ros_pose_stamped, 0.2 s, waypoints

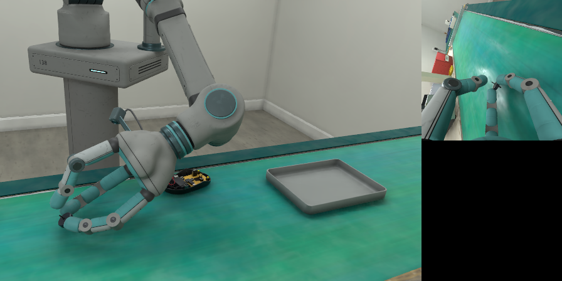R 645 407 42, 64 -60 -48, -34 33 -88, 23, tips 0 -21 179, 19 11 179, -19 11 179. Camera 1062 753 388, -88 -28 -39, -33 94 8
pose: {position: {x: 0.6447, y: 0.4065, z: 0.0415}, orientation: {x: -0.339, y: 0.790, z: -0.470, w: 0.202}}
gripper: {position: 0.0229}
thumb: {thumb_x: 0.0000, thumb_y: -0.0207, thumb_z: 0.1788}
index: {index_x: 0.0187, index_y: 0.0107, index_z: 0.1791}
middle: {middle_x: -0.0187, middle_y: 0.0107, middle_z: 0.1791}

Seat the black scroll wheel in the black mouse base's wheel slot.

pose: {position: {x: 0.6441, y: 0.4077, z: 0.0487}, orientation: {x: -0.341, y: 0.793, z: -0.464, w: 0.198}}
gripper: {position: 0.0188}
thumb: {thumb_x: 0.0000, thumb_y: -0.0210, thumb_z: 0.1784}
index: {index_x: 0.0166, index_y: 0.0105, index_z: 0.1783}
middle: {middle_x: -0.0164, middle_y: 0.0104, middle_z: 0.1782}
